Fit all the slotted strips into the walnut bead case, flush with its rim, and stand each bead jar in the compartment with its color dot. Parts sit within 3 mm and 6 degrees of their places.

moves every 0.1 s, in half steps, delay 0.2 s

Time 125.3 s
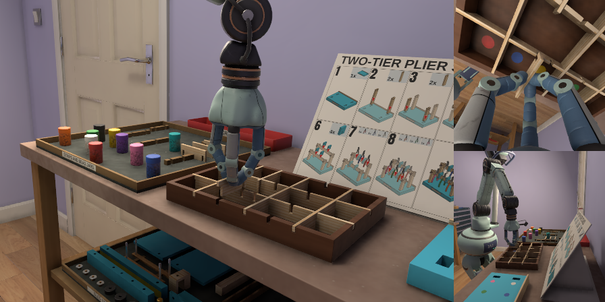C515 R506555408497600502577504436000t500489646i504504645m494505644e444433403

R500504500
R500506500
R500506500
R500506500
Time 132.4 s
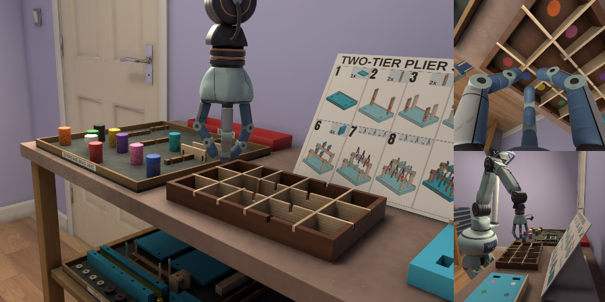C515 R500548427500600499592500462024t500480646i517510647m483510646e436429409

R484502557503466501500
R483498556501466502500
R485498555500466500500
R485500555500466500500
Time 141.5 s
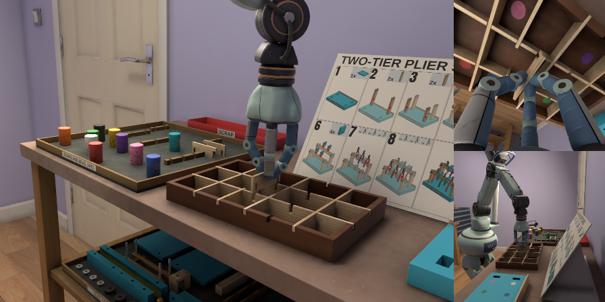C515 R521554417498600501578502437000t500489646i505504646m495504646e452441406

hold
R500500500502500499500
R500502500
R500504500502500499500
R500504500
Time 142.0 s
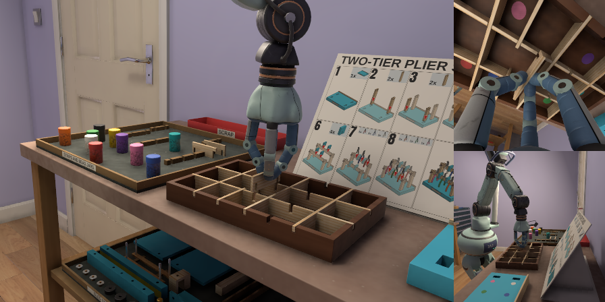C515 R521554417498600502578502437000t500489646i505504646m495504646e452441406

R500504500
R500504500
R500506500
R500506500
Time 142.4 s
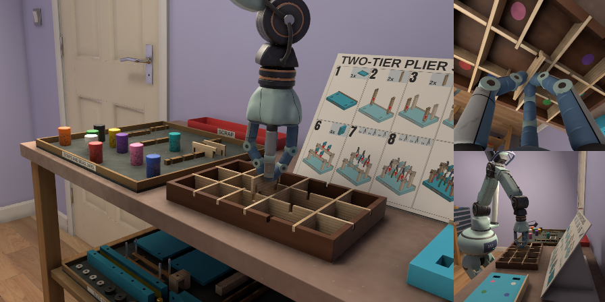C515 R521555417499600502578503437000t500489646i505504646m495504646e452441406

R500506500
R500504500
R500504500
hold
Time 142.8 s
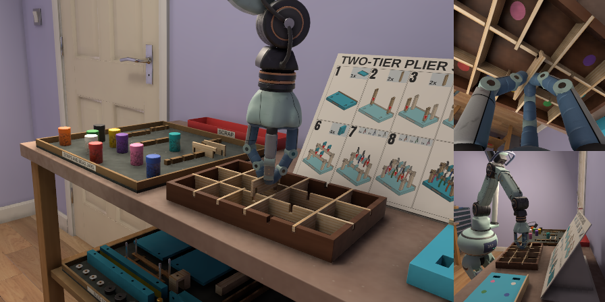C515 R521557417498600502578503438000t500489646i505504646m495504646e453442406

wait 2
R500500500
hold
R500502500
R500504500
R500506500
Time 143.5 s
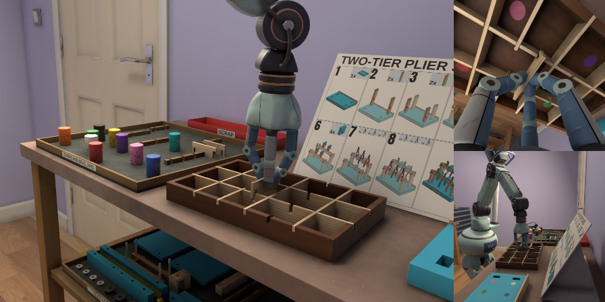C515 R521557417499600502578503438000t500489646i505504646m495504646e453442406

R499506498
R500506500
R500506500
R500506500
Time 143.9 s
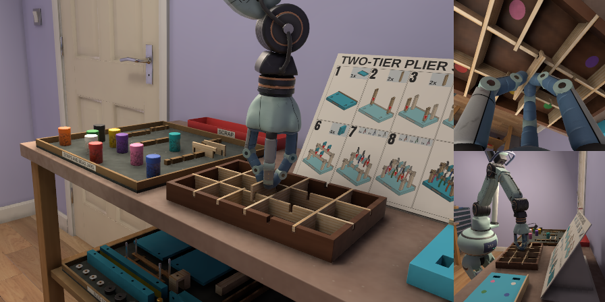C515 R521558417499600502578503437000t500489646i505504646m495504646e454442406

R502506499
R502506499
R500506500
R498506501
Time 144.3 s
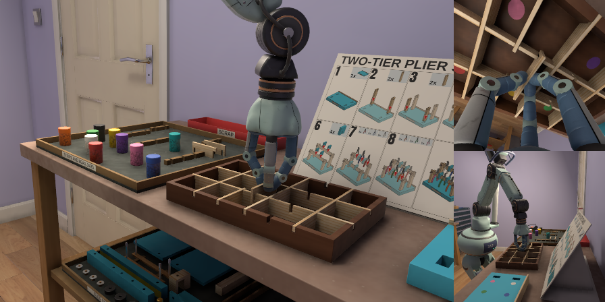C515 R521560417499600502578503438000t500489646i505504646m495504646e454443406

R498506501
R500506500
hold
hold
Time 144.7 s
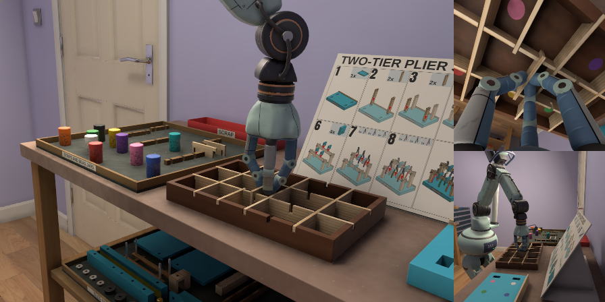C515 R521561417498600502578503438000t500489646i505504646m495504646e455444407

hold
R500500500
R500502500
R500504500
R500506500
hold
R500502500
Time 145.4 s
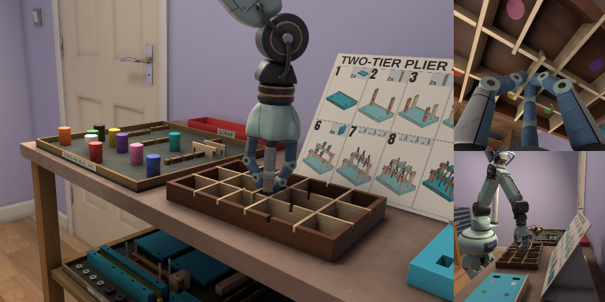C515 R521562417499600502578503438000t500489646i505504646m495504646e455444407

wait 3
Rt500512494i485491490m514491491
Rt500501500i499500500m501500500
Rt500498500i502501500m498501500
Rt500496499i503502499m497502499
Rt500496499i503501499m497501499
hold
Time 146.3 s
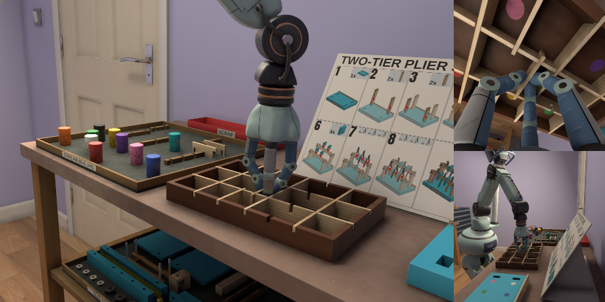C515 R521562417499600502578503438005t500487647i507506647m493506647e455444407

Rt500501500i504502500m497501500
Ri504501500m497501500
Rm497501501
Ri502500501
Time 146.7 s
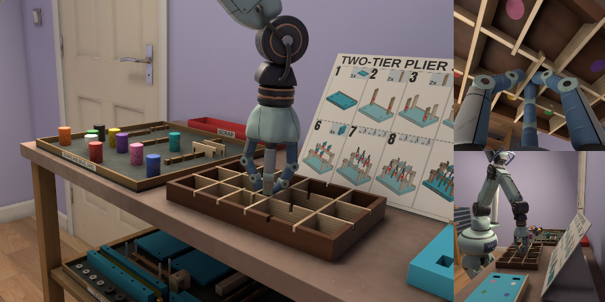C515 R521562417499600502578503438011t500485646i510507646m490507646e455444407

R500498500t500499501
R500496500
R500492500
R500488500
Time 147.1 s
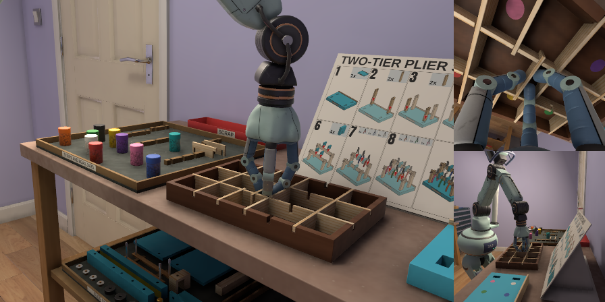C515 R521562417499600502578503438014t500485647i513508647m487508647e455444407

R500484500
R499478498
R499480498
hold
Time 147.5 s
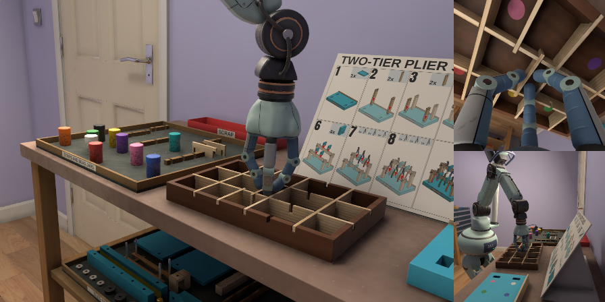C515 R521559417499600502578503438014t500485647i513508647m487508647e453442406

hold
hold
R497484508t500495500i505503500m495503500
R492466520497498499500
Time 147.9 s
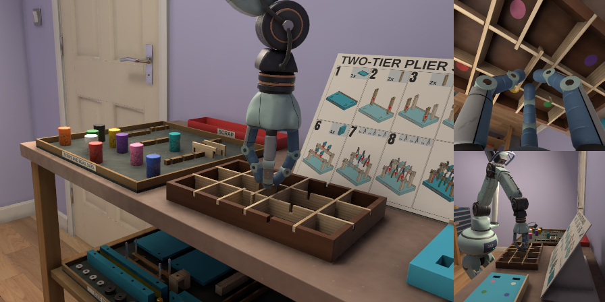C515 R521557416499600502578503437014t500485647i513508647m487508647e453442406

R488460533496492497500i504502500m496502500
R481462543496486497500
R479476551497476499500
R481490555500470500500
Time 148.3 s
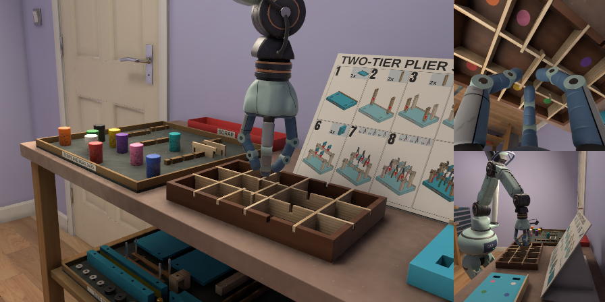C515 R519550422500600501581500441024t500480647i517510647m483510647e448438409

R479500556500466500500
R477502552500466500500
R476500550501466502500
R475500553501466502500
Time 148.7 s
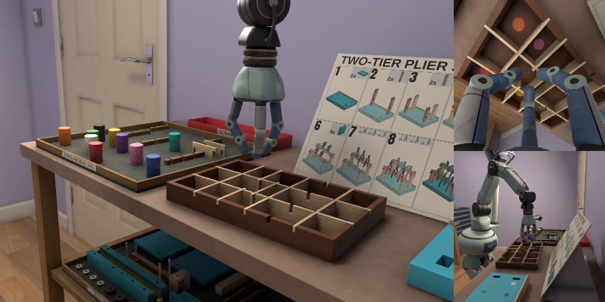C515 R514548434500600499592499461025t500480647i517510647m483510647e445437413

R475500553500468500500
R477500552500468500500
R480500553500466500500
R481500555501466502500
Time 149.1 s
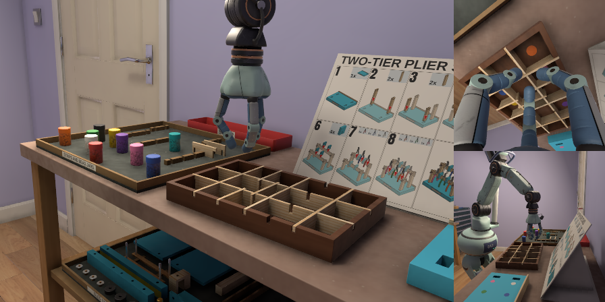C515 R509548445500600499599500485025t500480647i517510647m483510647e443436417

R479502556501466502500
R479504556502466499500
R479502556502468499500
R479500556500468500500
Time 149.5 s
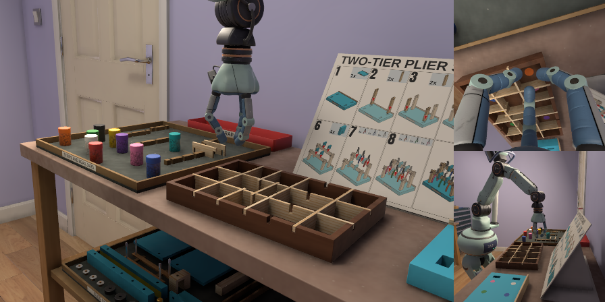C515 R504548457500600499599500511025t500480647i517510647m483510647e442437422

R477500552501466502500
R477500552501466502500
R477498552500468500500
R477498552500468500500
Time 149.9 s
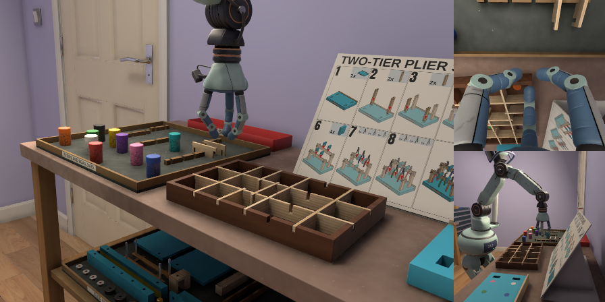C515 R500549469500600500593500536025t500480647i517510647m483510647e440439427

R479500551500466500500
R479500551500466500500
R478500554503468501500
R477506552503470501500
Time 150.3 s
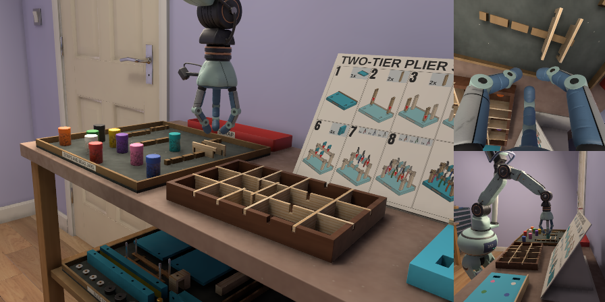C515 R495548481500600499581501559025t500480647i517510647m483510647e439441433

R482524540500480500500
R487542527500490500500
R492544515
R496536506
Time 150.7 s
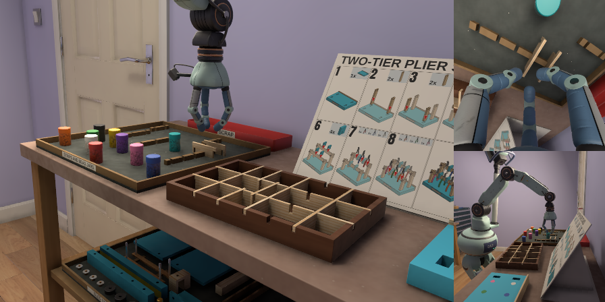C515 R491552491500600499568500573025t500480647i518510647m483510647e439445438

R498528501
R500522500
R500518500
R500516500
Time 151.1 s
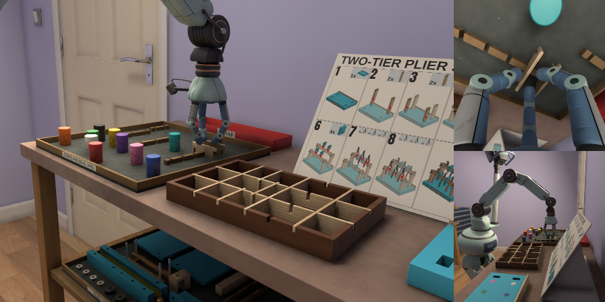C515 R490559492500600500568500573025t500480647i518510647m483510647e441448440

R500512500
R500508500
hold
hold
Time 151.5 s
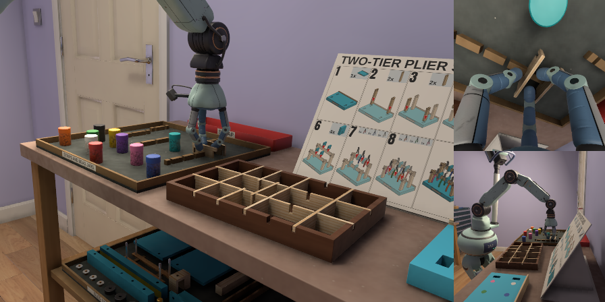C515 R490563492500600500568500573025t500480647i518510647m483510647e442449441

hold
Rt500506500i495497500m504497500
R499500498
Rt500506500i495497500m505497500
Rt500506500i495497500m505497500
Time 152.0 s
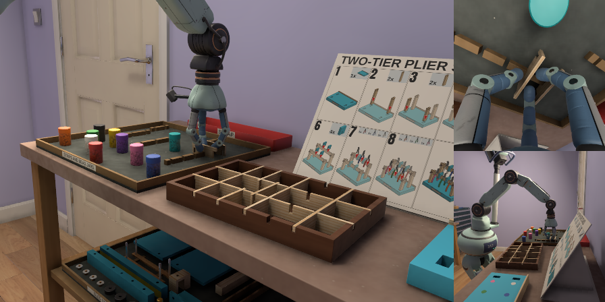C515 R490563492500600500568500573017t500484647i514508647m485508647e442449441

Rt500506500i495497500m505497500
Rt500504499i495497499m505497499
Rt500501499m500500499
Rt500511494i489492493m511493493
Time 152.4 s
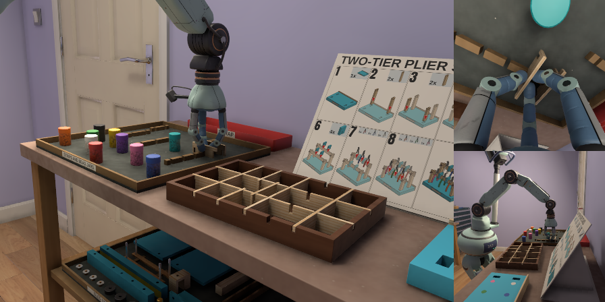C515 R490563492500600500568500573008t500488648i510507648m490507647e442449441

Rt500520489i480487485m520487486
Rt500526484i475483479m526483480
Ri477484480m522484482
Rt500525484
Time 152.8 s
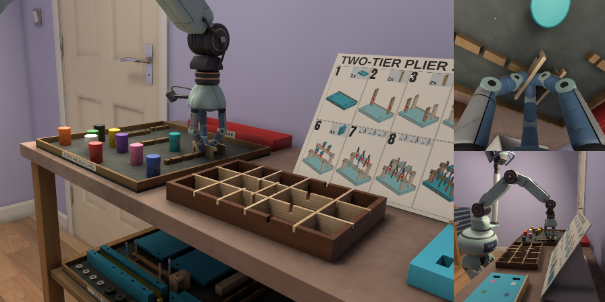C515 R490563492500600500568500573001t500490647i505505645m495505645e442449441

Rt500524485i478484481m523485481
hold
hold
Ri476484479
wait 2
R500496500
R500490500
R500484500
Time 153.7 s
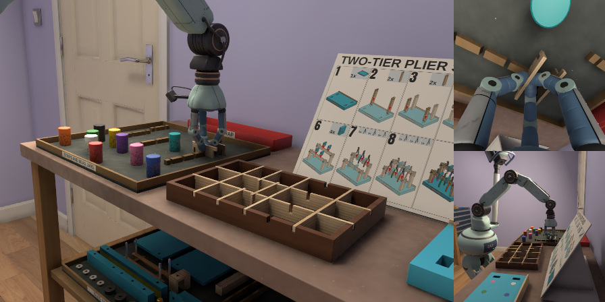C515 R490563492500600500568500573000t500490647i505505645m495505644e442449441

R500478500
R500470500
R501460497500498500500
R509448487500494500500
